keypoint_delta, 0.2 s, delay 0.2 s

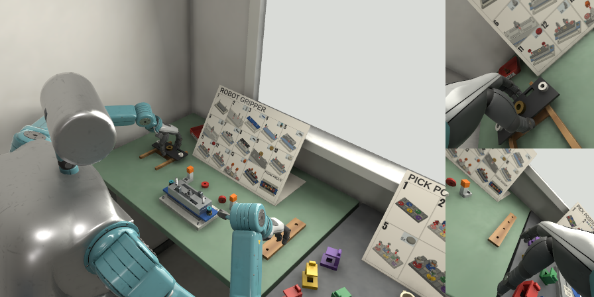R 144 862 771, 0 100 0, 75 0 67, 96, tips 15 -12 123, 21 106 124, 4 106 125. L -184 946 1358, 0 100 0, -68 0 -73, 53, tips 15 -12 124, 21 -79 125, 4 -80 125. Base. Camera 970, 2 57 82, 100 -3 0

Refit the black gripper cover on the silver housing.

R500500500 L508449472511499512491499490t501479497i500514498m500508498
